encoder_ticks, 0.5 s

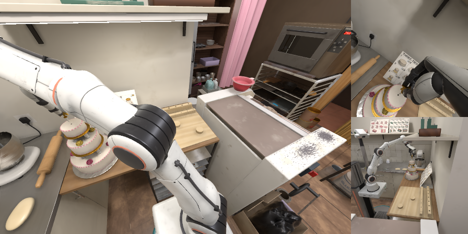R joints -49 23 54 -54 92 20, 565 454 1292, 0 0 -100, 100 2 0, 2, tips 22 51 177, 34 75 178, 9 74 178, -14 61 79, -31 60 73. Torso joints 525. Base. Camera 20 129 1599, 70 -26 -66, -35 -94 0
1491,2309,2667,1428,3096,2279,2,22,51,177,34,75,178,9,74,178,-14,61,79,-31,60,73,525,0,0,2048

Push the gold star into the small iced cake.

1493,2303,2674,1430,3092,2281,0,23,59,174,33,71,177,8,70,177,-15,62,79,-31,60,73,525,0,0,2048
